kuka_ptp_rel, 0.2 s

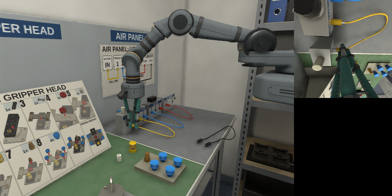R joints -38 3 67 67 -14 54 53, 572 364 52, 0 0 -100, -53 -85 0, 17. Torso joints 879. Base. Camera -39 896 394, 68 -69 -26, -71 -70 0

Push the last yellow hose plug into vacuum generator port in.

PTP_REL {A1 0.85, A2 -0.47, A3 2.91, A4 -6.88, A5 -1.39, A6 4.82, A7 -1.87}
GRIP(0.1)
